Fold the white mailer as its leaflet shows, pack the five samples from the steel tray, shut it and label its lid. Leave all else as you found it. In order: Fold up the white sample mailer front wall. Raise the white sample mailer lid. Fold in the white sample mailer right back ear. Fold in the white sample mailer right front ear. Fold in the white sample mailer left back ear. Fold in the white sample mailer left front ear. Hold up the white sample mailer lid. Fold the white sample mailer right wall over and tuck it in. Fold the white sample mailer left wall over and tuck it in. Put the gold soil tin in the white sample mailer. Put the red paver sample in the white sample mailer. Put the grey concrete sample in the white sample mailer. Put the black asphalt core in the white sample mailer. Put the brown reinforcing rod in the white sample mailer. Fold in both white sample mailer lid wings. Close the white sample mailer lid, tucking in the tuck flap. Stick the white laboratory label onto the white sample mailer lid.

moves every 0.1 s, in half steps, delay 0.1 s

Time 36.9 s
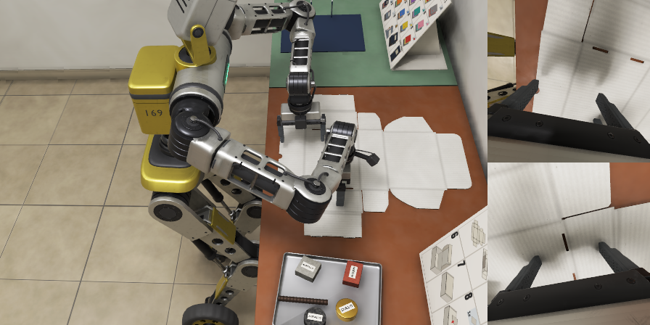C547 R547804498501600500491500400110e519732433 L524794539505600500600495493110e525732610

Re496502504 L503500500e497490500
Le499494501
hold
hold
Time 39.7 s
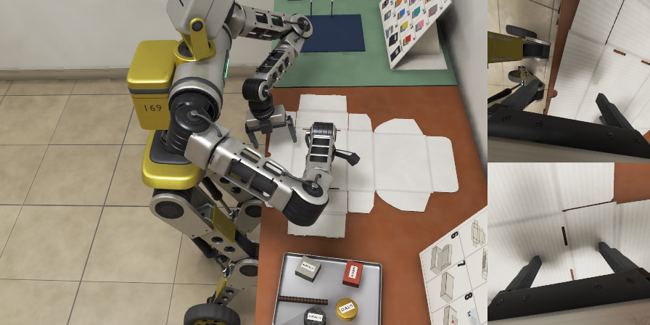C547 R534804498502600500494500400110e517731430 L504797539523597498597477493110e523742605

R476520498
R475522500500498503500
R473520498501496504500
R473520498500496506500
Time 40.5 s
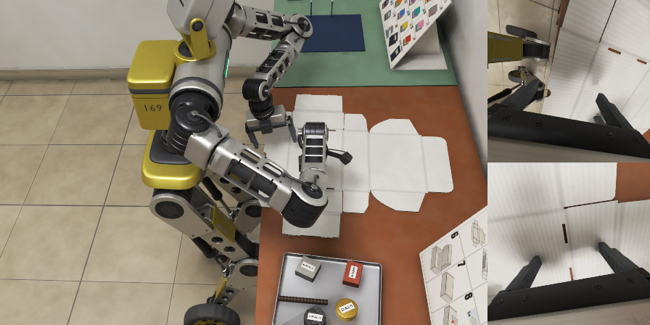C547 R529804499503600500496500400110e516732430 L503797539523597498597477493110e523742605

R479520498500498506500
hold
hold
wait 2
R489520497 L510514504500508500500
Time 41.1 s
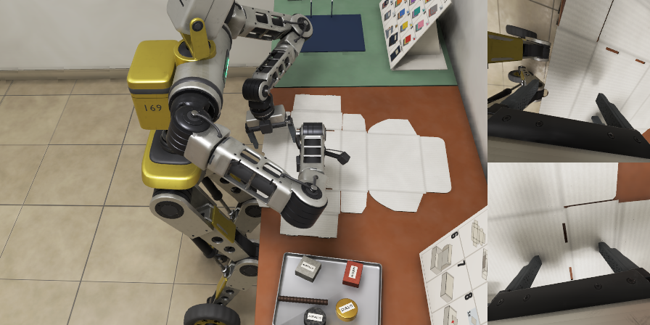C547 R528804499502600500497500400110e516732429 L503797539523597498597477493110e523742605

R490520499 L518526507500514500500
R492522497 L514526506
L506520500500504500500
L501518499
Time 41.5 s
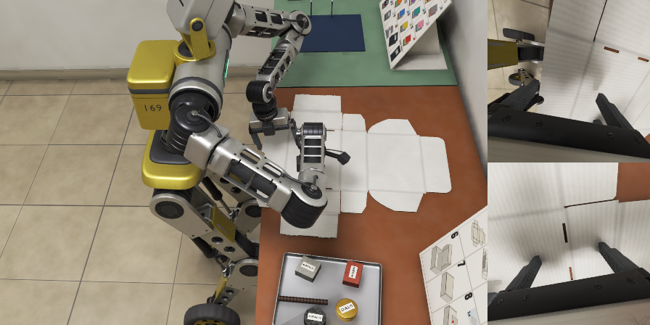C547 R528804499501600500497500400110e516732429 L506802540523597497597477487110e522741608

R494522497 L501516499
L500510500
hold
hold
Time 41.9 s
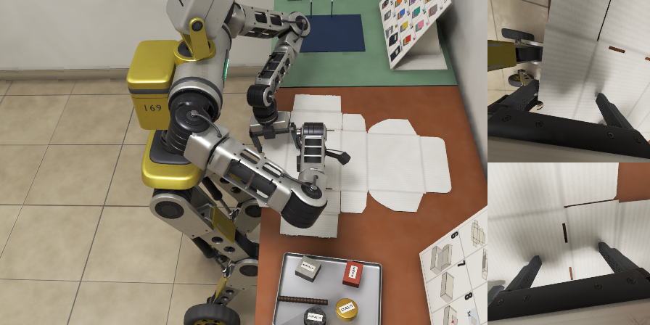C547 R528804499501600500497500400110e516732430 L506805540523597497596477486110e521742608

L507498499
L510494499500498500500
L510490499
L507488499
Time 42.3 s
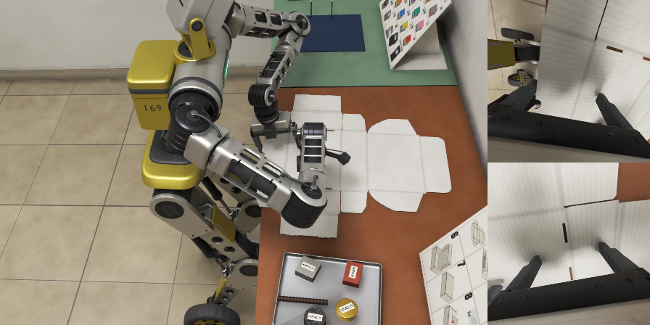C547 R528804499501600500497500400110e516732430 L507803540522597497597478487110e521741608

L508484497
L511482497e508484500
L513480499e508482500
L514478497
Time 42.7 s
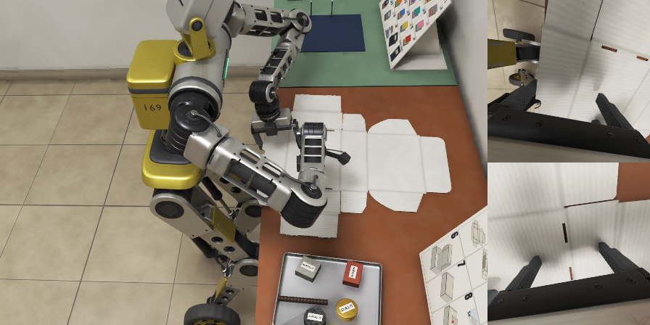C547 R528804499501600500497500400110e516732430 L508800540522598497597478487110e523739608

L516476496
L518474496
L520474497
L521474496
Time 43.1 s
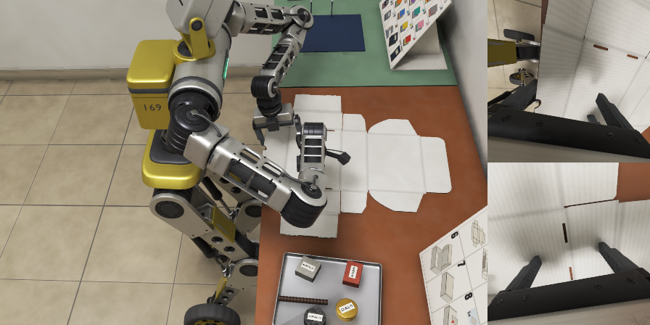C547 R528804499501600500497500400110e516732430 L509795540522598497597478487110e524736608

L524474496
L527474496
L528476494
L530478496
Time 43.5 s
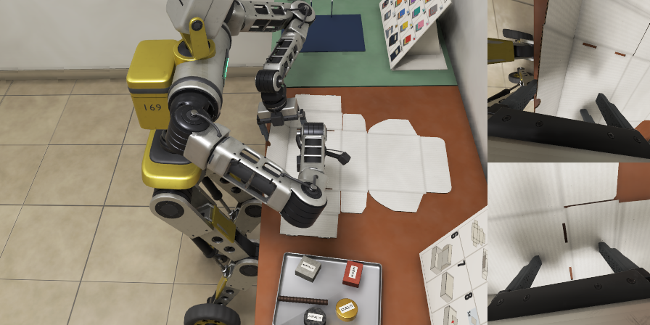C547 R528804499501600500497500400110e516732430 L513790539522598497597478487110e525732608

L531480495
L534484495
L537486495
L540486495
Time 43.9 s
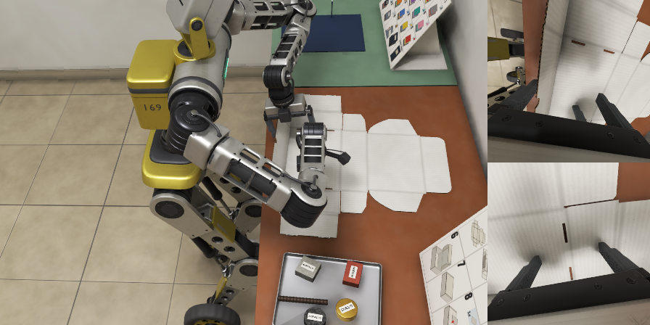C547 R528804499501600500497500400110e516732430 L519786538522598497597478487110e526729609

L537490495
L534494495
L533498496
L533500496
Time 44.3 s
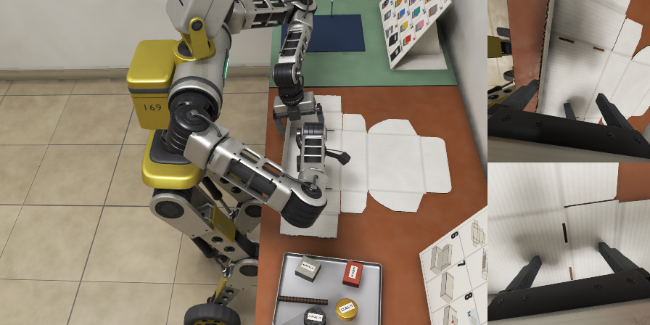C547 R528804499501600500497500400110e516732430 L526785537522598497597478487110e527727610

L533504496
L531506497
L528508497
L527508496
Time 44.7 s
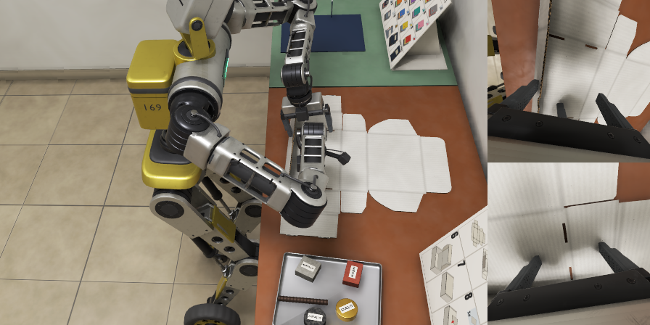C547 R528804499501600500497500400110e516732430 L531786537522598497597478487110e527726610

L518506499
hold
L506502500
hold
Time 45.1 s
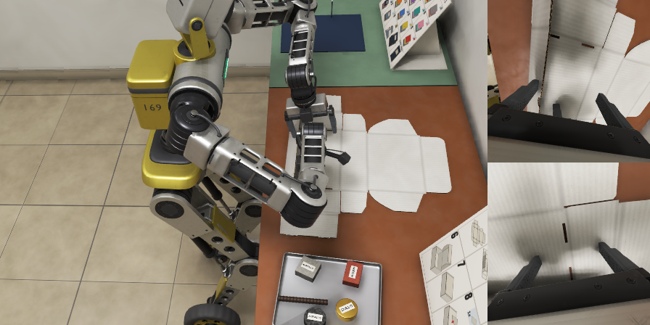C547 R528804499501600500497500400110e516732430 L533786536522598497597478487110e527726610

hold
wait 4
L494500500
L484498501
L480500503
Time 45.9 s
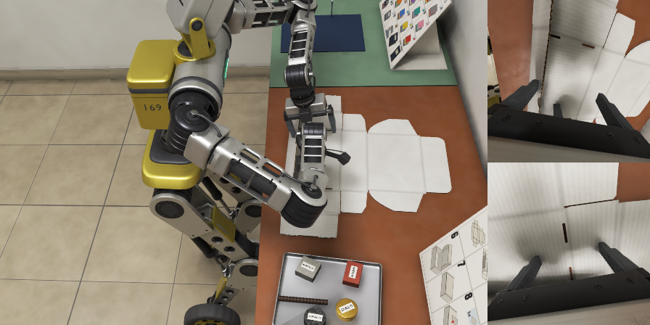C547 R528804499501600500497500400110e516732430 L531786537522597497597478487110e527727610

L480500503e501498501
L477500503e501498501
L477500503500500500492
L476510504501500504500
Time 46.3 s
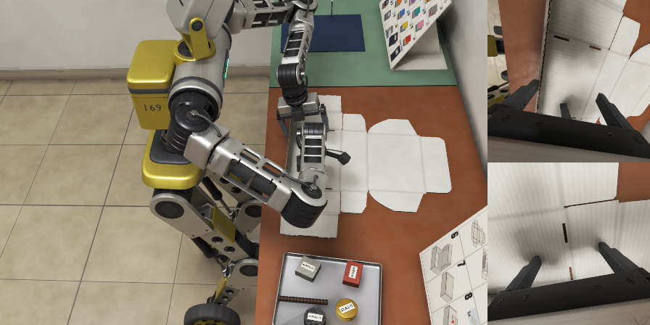C547 R528804499501600500497500400110e516732430 L525786537522598497597478487102e527727610

L473520504501500510489
L472528503501500513500
L473532504501500516489
L470532504501500516500
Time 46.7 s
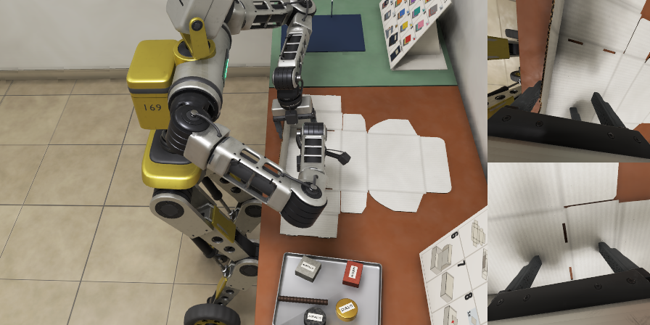C547 R528804499501600500497500400110e516732430 L519791538513599498598487487080e526730610

L470532504501500516490
L470532504503500514500
L473528504503500514500
L482516501501500510500
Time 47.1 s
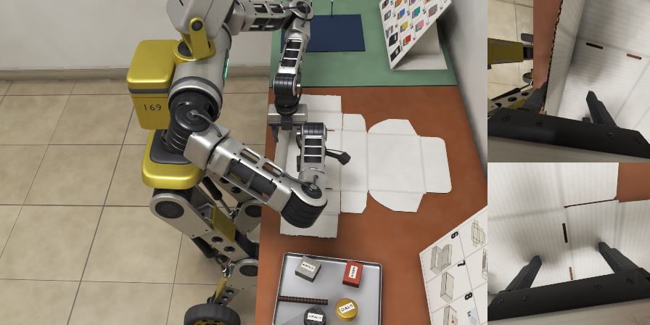C547 R528804499501600500497500400110e516732430 L513797539502600500599498487070e524734610

hold
hold
hold
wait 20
L507490499
